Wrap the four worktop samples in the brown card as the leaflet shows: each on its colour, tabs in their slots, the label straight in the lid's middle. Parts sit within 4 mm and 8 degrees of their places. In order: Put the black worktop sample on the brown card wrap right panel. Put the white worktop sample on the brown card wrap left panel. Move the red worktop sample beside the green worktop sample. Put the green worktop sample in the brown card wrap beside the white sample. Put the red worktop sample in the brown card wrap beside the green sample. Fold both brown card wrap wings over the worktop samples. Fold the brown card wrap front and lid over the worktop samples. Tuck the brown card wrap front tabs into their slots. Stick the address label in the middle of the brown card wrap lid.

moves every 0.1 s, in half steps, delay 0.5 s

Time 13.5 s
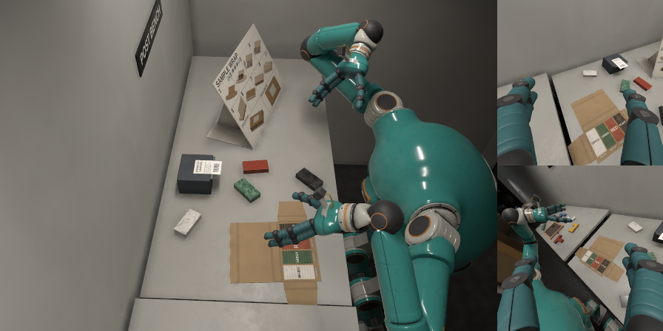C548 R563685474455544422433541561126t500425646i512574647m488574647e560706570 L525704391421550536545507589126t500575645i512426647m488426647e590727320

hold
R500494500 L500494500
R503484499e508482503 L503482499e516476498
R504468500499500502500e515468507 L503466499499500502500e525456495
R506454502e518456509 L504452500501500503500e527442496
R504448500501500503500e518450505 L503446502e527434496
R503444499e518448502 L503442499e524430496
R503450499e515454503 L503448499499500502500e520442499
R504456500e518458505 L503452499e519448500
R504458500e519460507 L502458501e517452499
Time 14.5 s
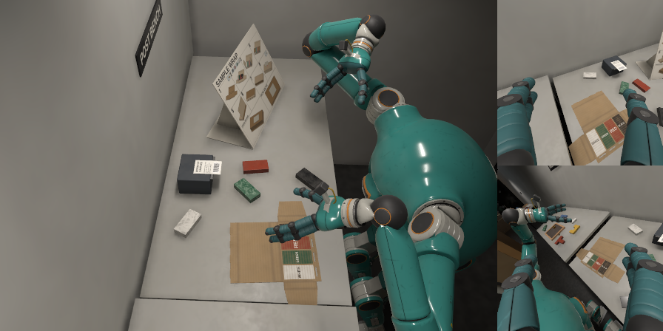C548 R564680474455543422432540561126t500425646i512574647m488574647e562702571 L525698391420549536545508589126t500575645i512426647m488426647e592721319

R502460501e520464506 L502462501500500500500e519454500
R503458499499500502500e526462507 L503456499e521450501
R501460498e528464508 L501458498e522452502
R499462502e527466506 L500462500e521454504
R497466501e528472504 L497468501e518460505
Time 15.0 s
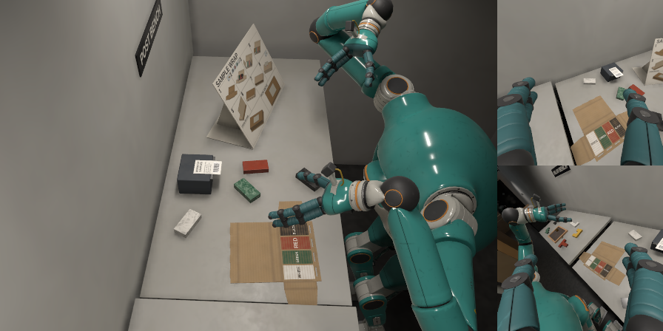C548 R565666474454543422432539561126t500425646i512574647m488574647e566689572 L526684391420548536545509589126t500575645i512426647m488426647e599704319

R493478500501500498500e532480506 L494480498501500498500e517468506
R488490500500500496500e532490506 L491494499502498497500e516478505
R486504500e517502504 L488512500500500496500e507492504
R490506501499502497500 L493510500499500497500
R496504500
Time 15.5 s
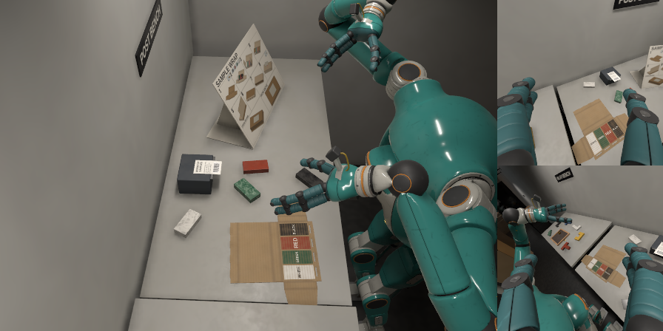C548 R566655474454542422431539561126t500425646i512574647m488574647e573679574 L526673392420548536545509589126t500575645i512426647m488426647e604691319

hold
hold
L503496499
hold
hold
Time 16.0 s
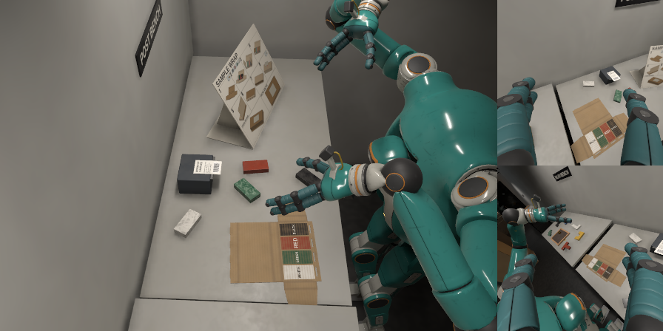C548 R563654474455544422433542561126t500425646i512574647m488574647e579678575 L524673392421550536545507589126t500575645i512426647m488426647e606686321

hold
hold
hold
hold
hold
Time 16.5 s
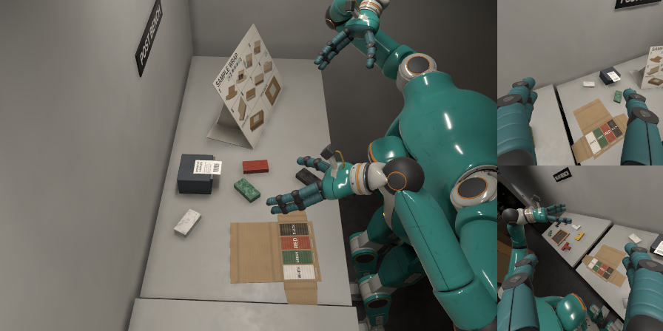C548 R563653474455543422433541562126t500425646i512574647m488574647e579677575 L524672391421550536545507589126t500575645i512426647m488426647e607686321

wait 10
B500499498
B498494491
B495486478
B492478465
B490473457
B489471454
B490472456
B491477463
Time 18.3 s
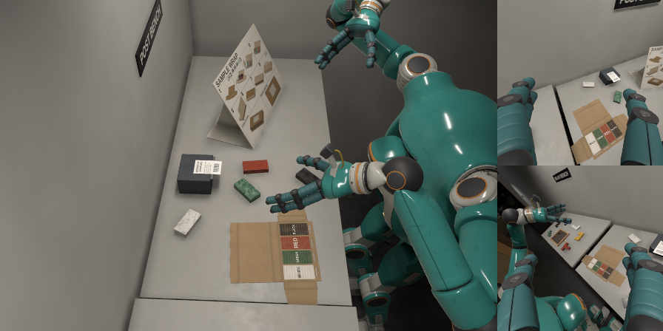C548 R563653475454543422433541562126t500425646i512574647m488574647e580677576 L524672393421550537546507589126t500575645i512426647m488426647e605686322

B494484473
B497492486
hold
hold
hold
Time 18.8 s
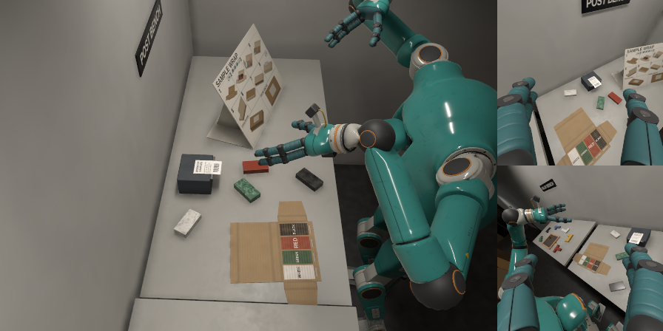C548 R573653501443543430444541572126t500425646i512574647m488574647e604677598 L521672426428550548559508580126t500575645i512426647m488426647e590686342

hold
hold
hold
hold
R497516498500496496500t500501500i500499500m500499500 L502516497502496497500t500498500i500502500m500502500
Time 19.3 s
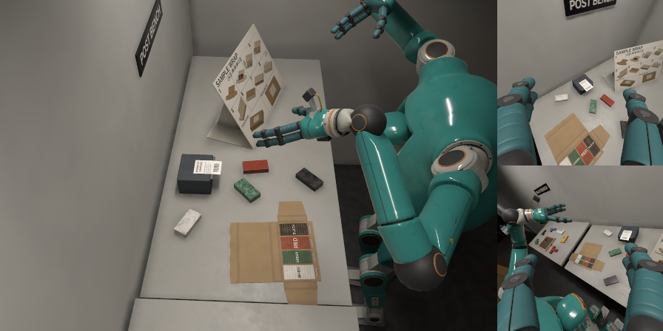C548 R576653508439543433447541574126t500425646i512574647m488574647e613677604 L521672436430550552563507577126t500575645i512426647m488426647e586686350

R493538496502492489500t500510500i500495500m500495500 L504534493504492491500t500497501i500502501m500502501
R487566491505488484500t500505500 L508562488505488484500t500490503i500507502m500507502
R483590486509484479500t500504500i500496500m500496500 L511586483507486478500t500498501i500502501m500502501
R479602484509482479500t500502500i500496500m500496500 L511600479506484475500t500492502i500507502m500507502
R478606486509480482500t500503500i500496500m500496500 L511602476505486477500t500502499i500499499m500499499
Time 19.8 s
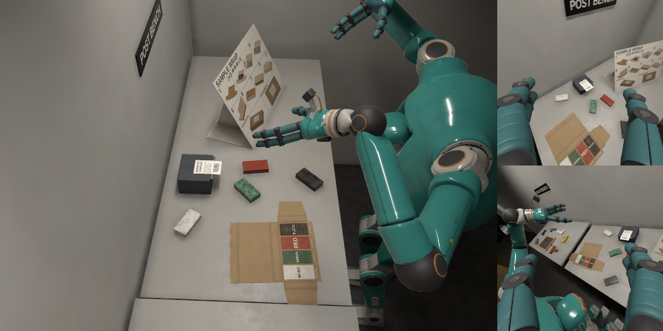C548 R576653508439543433447541574126t500425646i512574647m488574647e613677604 L521672436430550552563507577126t500575645i512426647m488426647e586686349

R477606488510482485500 L510604478501488479500t500495501i500504501m500504501
R475606487513484487500i500499500m500499500 L510604478500488481500t500504498i500498498m500497498
R474606485514486490500t500507502i500494501m500494501 L508604477499488480500t500498500i500501500m500501500
R475606484514486493500t500500501i500499500m500499500 L509604475498490482500t500504498i500496499m500496499
R478606486515488495500t500506501i500495501m500495501 L510602478495492482500i500498499m500498499
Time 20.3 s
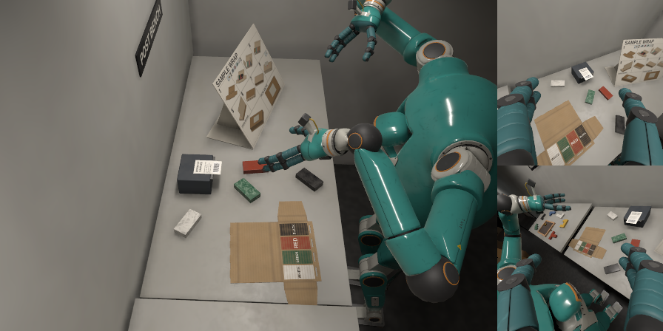C548 R573672506455555429445545570119t500432646i512568647m488568647e609689603 L523691432433558547554494584121t500569647i512431648m488431648e593690345

R478608486516490498500t500499499i500501500m500501500 L511604479494492484500e511538498
R480606487519490500500t500505500i500497500m500497500 L513604480491492485500t500502499e507540500
R482606484519492503500t500496498i500503499m500503499 L516604479488494485500
R485606483520494506500 L517602480484496487500
R489608484522494507500 L520604484482494488500
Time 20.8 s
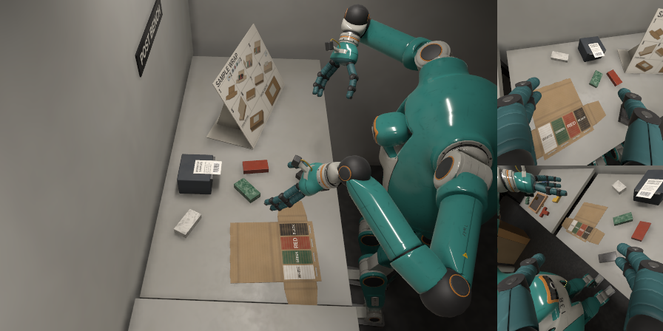C548 R567702502473567431439544566107t500438647i512562648m488562648e605705600 L526719426440569540542485589119t500568647i512432648m488431648e600697341

R492608483525496509500 L525600487477494488500
R496608483527500510500 L527590491476496489500
R502604482527502513500 L524568496478498493500
R506598483527502513500 L517542499485498497500
R509574487523502512500 L510520499491500499500
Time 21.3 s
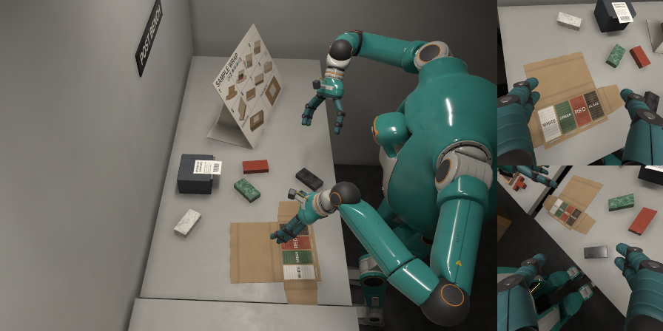C548 R561731498478577441433532567108t500437646i512562647m488562647e603717595 L530748420448580530535488593123t500571645i512430647m488430647e603707341

R508548491515502510500
R503522495507502504500
hold
R500500500
hold
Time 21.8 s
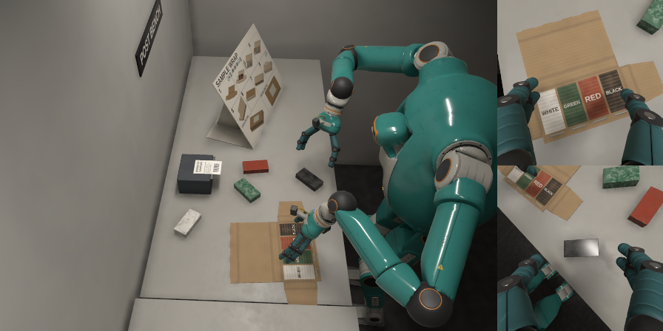C548 R561761493470587461430508571112t500435645i512564647m488564647e599727586 L536769418454588512531503595124t500571645i512430647m488430647e600718345

R500502500 L500502500
R496514495 L501518503
R492530490 L501534503
R486546484 L500542500
R484554480t500506500i500496500m500496500 L500540500
R486546484502500501500 L500534500
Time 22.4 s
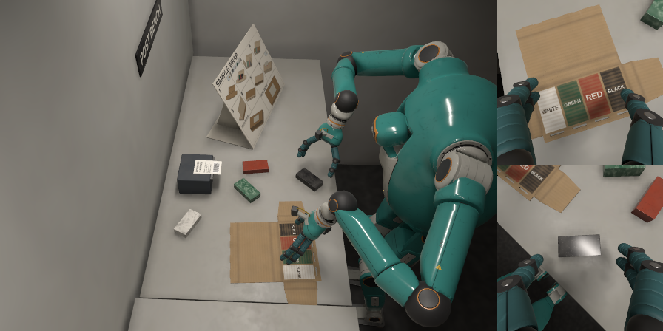C548 R562767492466588467431500572112t500435645i512564647m488564647e598730583 L537770418454588511532504595124t500571645i512430647m488430647e599719345

R490530489t500509500i500492500m500492500 L500524500
R494514494t500510500i500489500m500489500 L502516501
Ri500489500m500489500 L500512500500498500500
R500502500t500506500i500496500m500495500 L502512501
Rm500496500 L501510506498494499500
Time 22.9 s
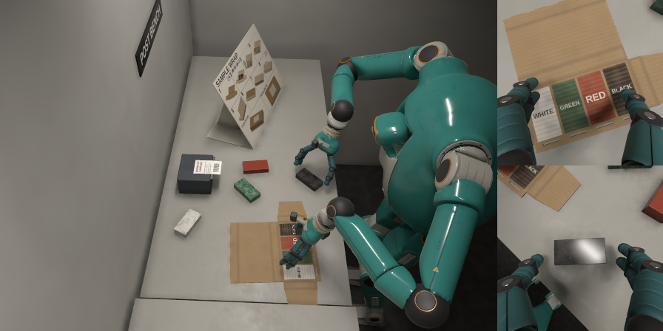C548 R559776489466588467431501572110t500436645i512563647m488563647e598735580 L537778418454588511531504595124t500571645i512430647m488430647e601724347

Rt500499501i500496500m500496500 L501510513498490499500m500501500
Rt500506501i500489500m500490500 L499510521498484499500
Rt500512501i500485500m500486500 L500510526498480499500m500504501
Rt500513501i500488501 L500508529496480500500t500499501
Rt500517500i500484500m500484500 L502508530496480500500m500507502
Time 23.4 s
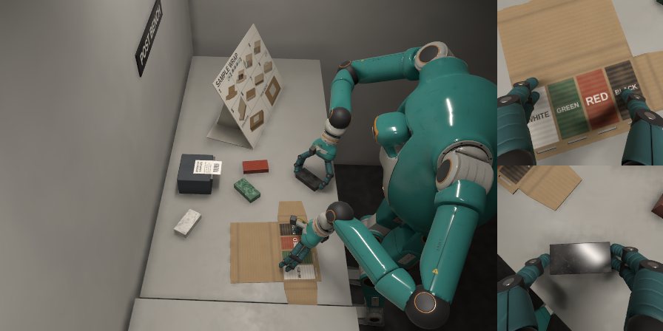C548 R558780487466588468431499572088t500447645i512552647m488552647e598737578 L537781419454588512531504595124t500571645i512430647m488429646e602726347

Rt500516499i500485499m500485500 L500510529497480501500m500506502
Rt500514499i500486499m500486500 L499510523497484501500m500506502
Rt500513499i500487499m500487500 L499508516498488499500m500507503
Rt500511500i500489500m500489500 L500504507498492499500m500508503
Rt500509500i500490500m500490500 L501500503m500508503
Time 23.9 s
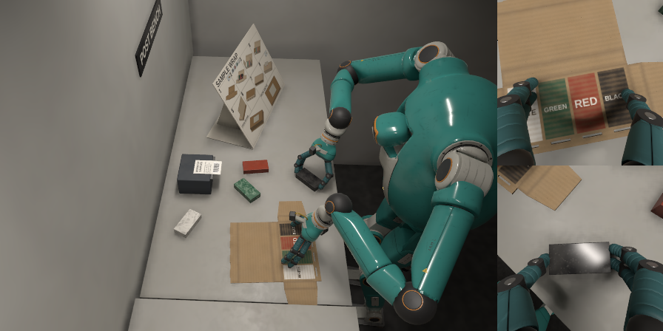C548 R557780488466588468431499572085t500447646i512550647m488550646e598737578 L537781424453588506518503598126t500572645i512430647m488427645e597733353

Rt500508500i500492500m500492500 L501488503498498499500m500508503
Rt500507500m500493500 L499480502
Rt500506500i500493500 L497482501t500501500m500501500
Ri500494500m500494500 L500492500m500496499
Rt500505500 Lm500495498
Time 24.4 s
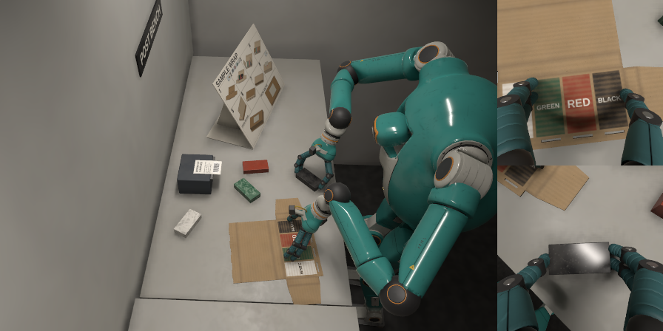C548 R557780488465588468431499572085t500447645i512549647m488550646e598737578 L537781428452588500506503600124t500570646i512430647m488428646e593739360

Rt500505501i500495500m500495501
L500502500t500500499
L500510500
Rt500507500i500494500m500494500 L500516500
Rt500509500i500493500m500493500 L500516500
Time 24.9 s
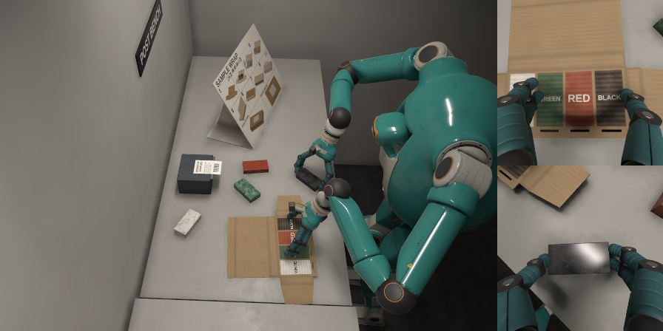C548 R557780488466588468431499572086t500446645i512549647m488549646e598737578 L537778429453588499506504600122t500571646i512430647m488434648e591738360

L501514503500498500500
Rm500492500 L499508509500492500500
Rt500507500 L497502515500486500500
L496502521500480500500e476516534
L495502526500476500500e467506536
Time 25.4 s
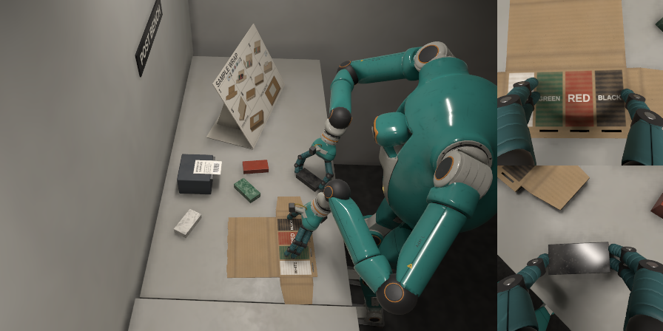C548 R557780488466588468431499572086t500446646i512549647m488550647e598737578 L537780428453588499505504600124t500571645i512430647m488430647e592739360

L496502524500476500500e461498534
Rm500494500 L496502521500478500500t500500501e463494531
L498502518500484500500e470494524
Rt500506500i500494500 L497502512500490500500e479494518
L498502506498494499500e489496510
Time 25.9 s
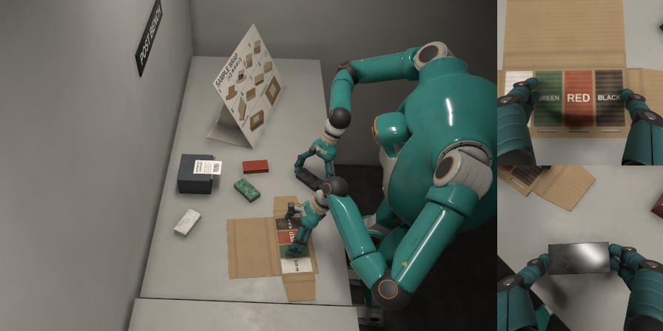C548 R557780488466588468431499572086t500446645i512549647m488550646e598737578 L536781431453588495496504600124t500571645i512430647m488430646e589742365

hold
L500504500
Rt500506501 Lt500501499
Rt500505501 L500504500500500500500
Rm500495501 L500504500502500501500
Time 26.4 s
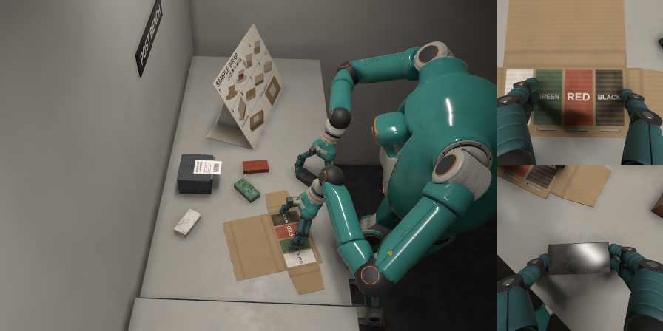C548 R558780488466588468431499572086t500446645i512549646m488550646e598737578 L536781436454588487479503598124t500571646i512430647m488429646e581740372

Rt500506500 L501502498504500500500e499488487
L500500496509500501500e501480477
Rt500508500m500494500 L500496496515500503500
L500494496515500503500m500502501e516486472
L500496496514500504500
Rt500506500 L501498498
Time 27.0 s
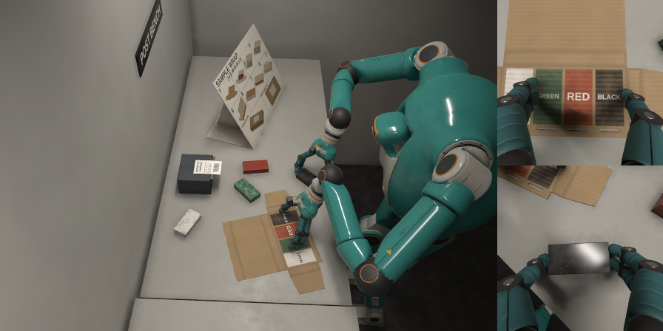C548 R557780488466588468431499572086t500446646i512549646m488549646e598737578 L536781437454588487478503598124t500570646i512430647m488429646e581740372

L501502498504500500500
Lm500503501
Lt500499500
R500498500t500505501 L500502500t500495500i500504500m500506501
R500486500m500495501 L500490500t500494501i500505500
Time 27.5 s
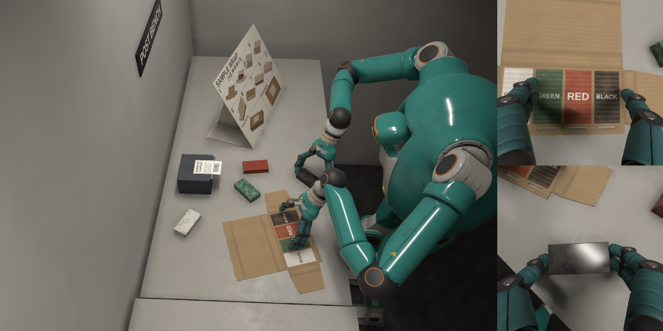C548 R557780488466588468431499572086t500446645i512549646m488549646e598737578 L536779436452588495478494597125t500572645i512430647m488429646e582736367

R498466499498498499500 L496472500503502502500t500495500
R496436500498494499500i500495500 L472454503500508507500t500499500i500501500m500501500
R495416497500486500500t500507500m500495500 L447450509497514512500t500494502i500504501m500505501
R489422488500476500500t500508500i500494500 L422462509493520515500t500501500i500501500m500501500
R481436478500468500500t500509500 L408480510493526515500t500494502i500506501m500506501
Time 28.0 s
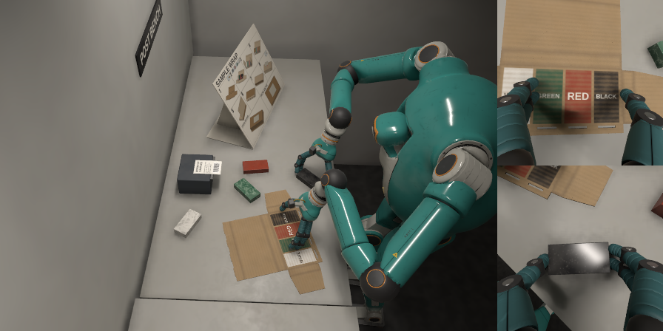C548 R558780488466589468431499572086t500446645i512549646m488549646e598737578 L536779436453588496478493597120t500569645i512432647m488430646e583736367

R475452465500464500500t500508500e466470476 L399494509491528513500t500501499i500499499m500500499
R473460454500464500500t500507500 L399502506492526512500t500497500i500502500m500502500
R468472446500464500500 L398508503493526507500t500503499i500497499m500498499
R462478440500464500500 L397512500493526503500
R462492437500464500500 L398514499493528500500
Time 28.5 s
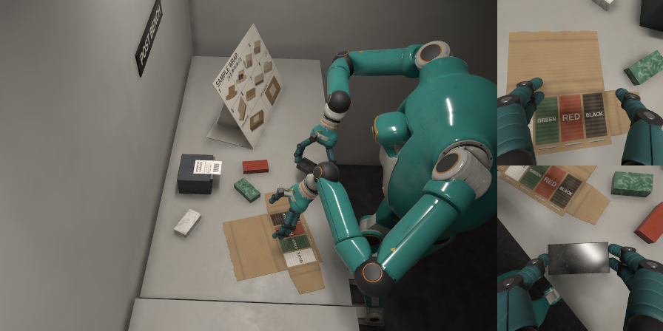C548 R556763486471588464422500562086t500446645i512549646m488549647e592727578 L522769438444583500491495599110t500564646i512437647m488436647e578730367

R462502437499464502500t500506500i500495500 L397512498495528497500
R462512437499464502500 L396506495497528493500
R462520440500464500500 L399502494498530489500
R465528447500466500500 L406492494497528486500
R468534453497466501500 L419484493500526486500
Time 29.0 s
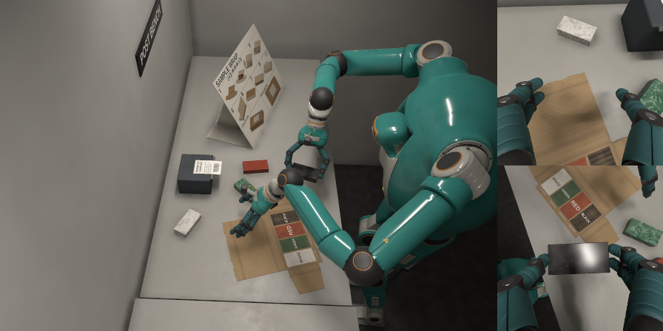C548 R548754472485589456405500532086t500446645i512549646m488549647e582719568 L495770439440580508516503599110t500565646i512437647m488437647e571725371

R473544461497466501500t500505501 L441482495500520488500
R476552468500468500500m500496500 L463484498501514491500
R482546479500474500500 L484490499
R488532490499482502500t500507500 L496496500
R495516497
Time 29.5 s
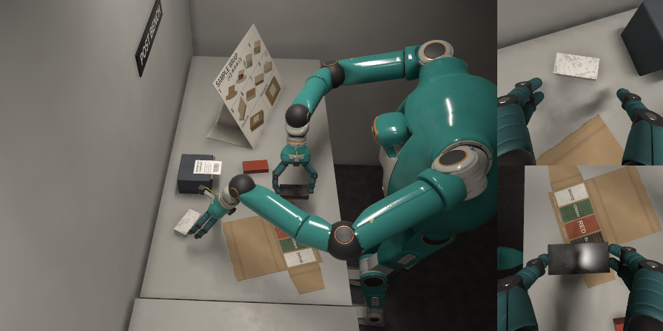C548 R538759456500589454400500499086t500446645i512549646m488549647e575717549 L468771438452586519542503591112t500565646i512436646m488436647e561718384

R498504499500498500500m500495500
R500500500
Rt500506500
hold
hold
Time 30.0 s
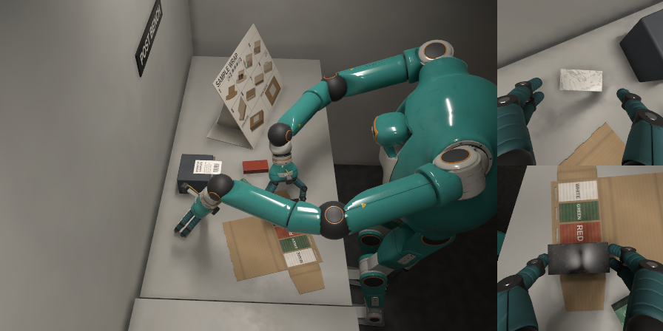C548 R533771449512588454403500476086t500446645i512549646m488549647e574719534 L462768437459588523549500587112t500565646i512436646m488436647e555713396

R499510497t500505500 L495516504
R497522493m500496500 L490532508
R499532494t500505501 L481550514
R498534499 L474554514500498500500t500495500i500505500m500504500
R500528500 L479544515m500505500
R500516500 L487528509i500505500m500505500
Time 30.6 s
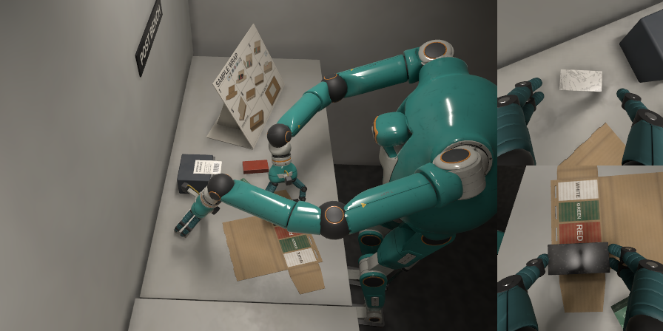C548 R533771449512588454403500476086t500446645i512549646m488549647e575720533 L461768437459588523549500587112t500565646i512436646m488436647e555713396

Rt500507500m500495500 L495514504t500498499
Lt500498501i500504501m500503501
Lt500492501i500508501m500508501
R500500500t500506500 L500502500t500490501i500510501m500509501
Lt500486501i500512501m500513501
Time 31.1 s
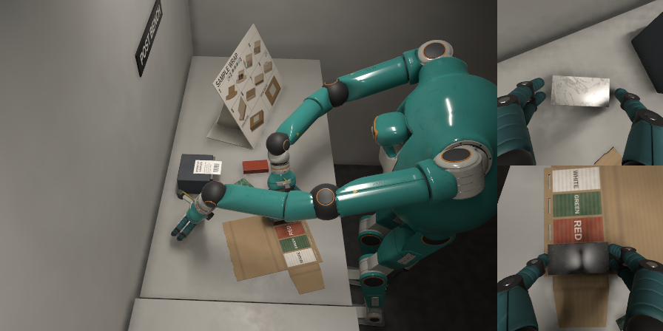C548 R533779448512588454403500475086t500445645i512549646m488549647e576723531 L457780441459588523549499587104t500561646i512440646m488440647e553715411

Lt500486500i500511500m500513501
Lt500486499i500512499m500513500
Rt500505500m500496500 Lt500486499i500514500m500512500
Lt500485499i500515500m500513500
Lt500484499i500516500m500514500
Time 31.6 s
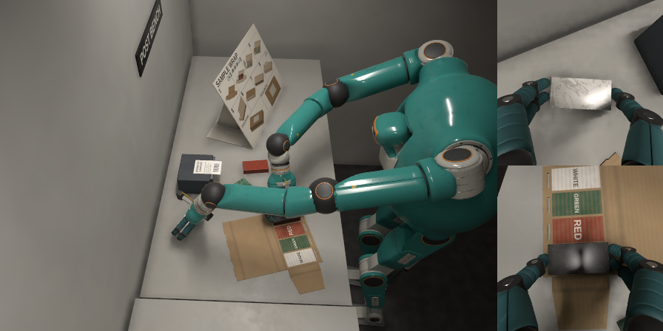C548 R533779448512588454403500476086t500446645i512549646m488549647e576723530 L456781441459588523549500587089t500553647i512448647m488445647e553714415

Li500516499
hold
Rt500504500i500496500m500497500
Rt500501500i500499500m500499500 Lt500486499i500515499
Rt500499500i500501500m500501500 Li500514500m500512500
Rt500498500i500502500m500502500 Lt500487500
Rt500497500i500504500m500504500 Lt500487500i500513500m500511500
R500500500t500496500i500505500m500505500 Lt500488500i500512500m500510500
Rt500492500i500511500m500510500
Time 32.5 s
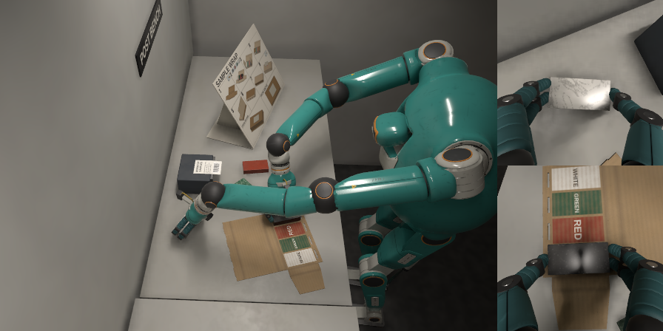C548 R533779448512588454403500476086t500445645i512549646m488549647e576723530 L456781441459588522549501587085t500551646i512449647m488449647e552714416

Rt500495500i500509500m500509500 Lt500489500
Li500511500m500509500
hold
Rt500501501
Lt500490500
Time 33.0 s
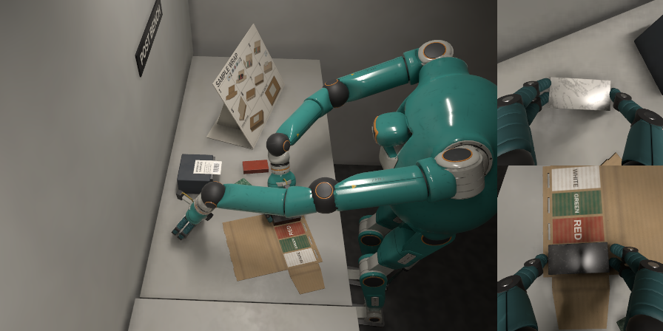C548 R533779448512588454403500476095t500441645i512553647m488553647e576723530 L456781441459588522549501587085t500551646i512450647m488449647e553714416

hold
R500494500
R500488500t500497500i500503500m500503500 L500500500
R499476502 L500486500
R497466505 L503468499
R489466524502500501500 L513450494501504503500
R481476545504502500500 L528446490501508503500t500490500i500510500m500507500
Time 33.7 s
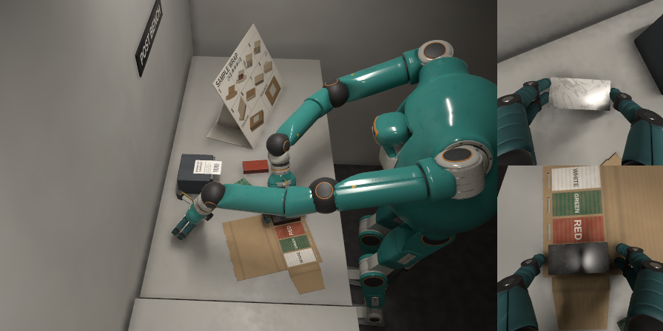C548 R533779448512588454403500476106t500438646i512561647m488561647e576723530 L456781441459588522549500587085t500552646i512449647m488449647e553714416

R475484558504502500500 L540452486499510502500
R471490567504502500500 L557464482499514502500
R466496578507504500500 L576478478501518503500
R464498586509506501500 L589484472501520503500
R463496595509506501500 L599482469499522502500e555502400
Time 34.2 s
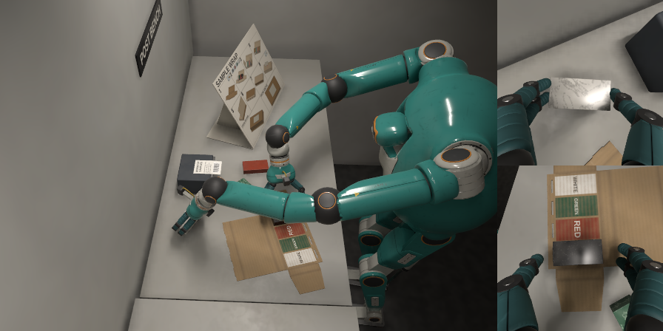C548 R531772452511589455403500476111t500435646i512563647m488563647e575720533 L458774440458588523550501586085t500552646i512450647m488449647e553714407

R460496603509506501500 L604484467500524500500
R459496604511506502500 L604488467500526500500
R461492601512506503500 L604490465500526500500
R462490599515508503500 L604492465498526499500
R470490580513508501500 L604496465498528499500
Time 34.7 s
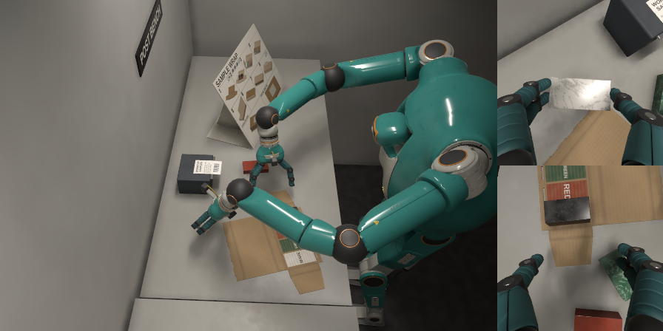C548 R522770472509591461402501480112t500435646i512563647m488563647e574716543 L477766435459587528562504578085t500552646i512450647m488449647e562714380

R479494555511508502500 L604500465499528497500
R488498530509506501500 L602506464500530496500t500491500i500509500m500506500
R495500511 L599510461500530496500
R499500502502500501500 L594516461500532496500
L592524461502534494500
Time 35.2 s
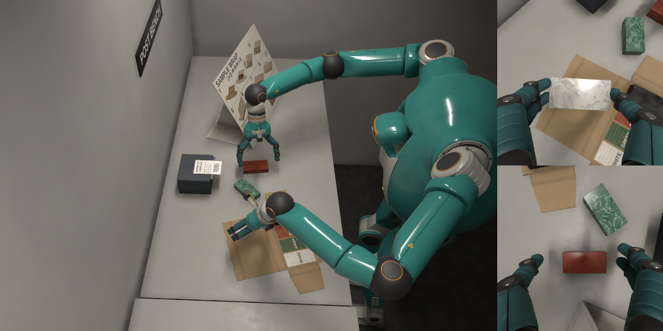C548 R511768500504595470401500486112t500435646i512563647m488563647e574711553 L505764426466587535578506562085t500552646i512450647m488449647e579710356

L573524468502528494500
L548520477502520497500
L525512487502512497500
hold
L501500498
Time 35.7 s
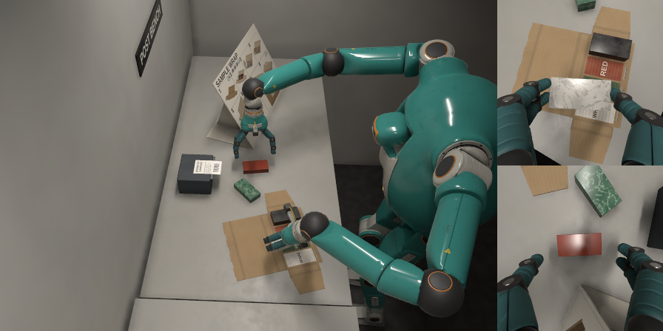C548 R509767506503597474401500490112t500435646i512563647m488563647e574709554 L533767416480588543593503537085t500552646i512450647m488449647e598699343

hold
hold
R502510497 L500506500
R504522493 L500520500
R505540489 L500532500
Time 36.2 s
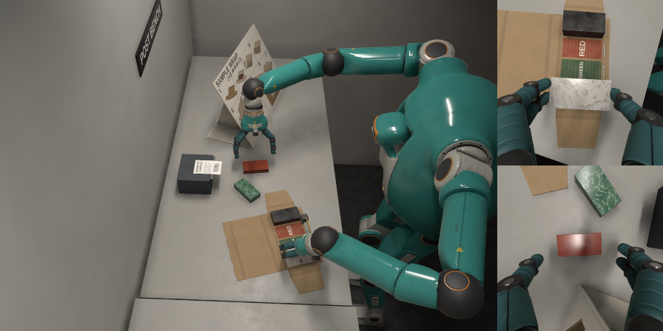C548 R509767506503597474401500490112t500435646i512563647m488563647e574709555 L543771411488588546597500525085t500552646i512450647m488449647e604694340

R504552486t500502500i500499500e504534483 L502536501
R504550486t500506500i500495500m500496500 L503532499
R502536489 L500522500
R500520496i500496500m500496500 L498512499
Rt500500501m500499500 L500504500
Rt500506501i500494501m500495501
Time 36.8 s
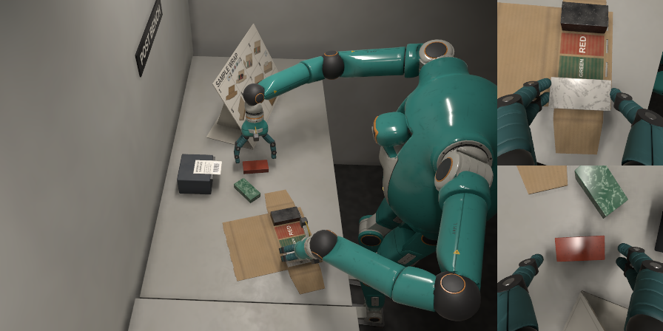C548 R510773504503597475401500490112t500435646i512563647m488563647e574711553 L543776411489588546597500525085t500552646i512450647m488449647e604697340

Rt500499500i500498500m500498500
Rt500505500i500494500m500495500
Rt500510500i500491500m500490500
Rt500517500i500486500m500486500
Rt500515500i500487501m500487501
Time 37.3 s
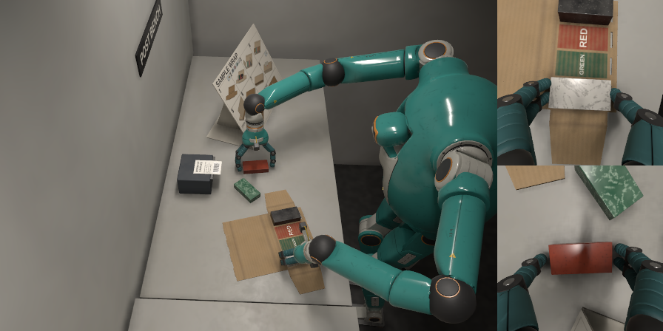C548 R510780502503597474401500490102t500440646i512559647m488560647e575716550 L543780411488588546597500525085t500552646i512450647m488449647e603701340

Rt500515499i500486500m500488500
Rt500515499i500485500m500487500
Rt500516499
Ri500485499m500487500
hold
